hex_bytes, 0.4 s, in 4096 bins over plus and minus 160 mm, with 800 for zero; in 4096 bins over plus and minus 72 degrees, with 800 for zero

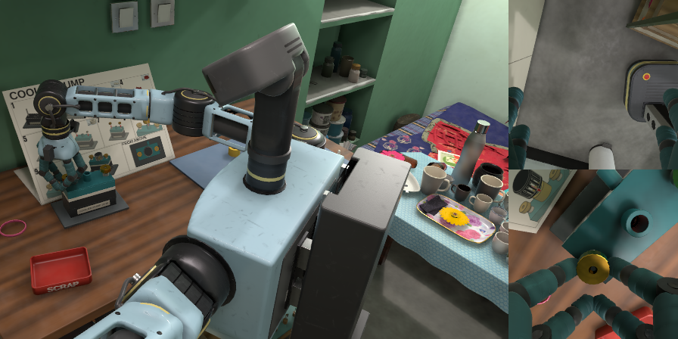R -389 697 937, 0 100 1, 99 0 -15, 19, tips 18 -17 131, 19 17 131, -19 6 130, -19 -5 130. L -400 590 313, 0 100 0, 44 0 90, 112, tips 19 66 131, 19 -66 131, -19 -66 131, -19 66 131. Base. Camera 811, 6 55 84, 99 -11 0

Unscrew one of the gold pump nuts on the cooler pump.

80E85E7FA8027FF586F6D800800800800800800800800800800800800800800800800800800000800800800800800800800800800800800800800800800
